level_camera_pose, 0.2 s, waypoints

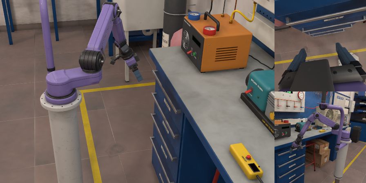R 15 959 1732, 41 91 10, 23 0 -97, 94. Camera 1136, 1 53 85, 100 -1 0
R504740683541591510523500403094

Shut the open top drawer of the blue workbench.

done
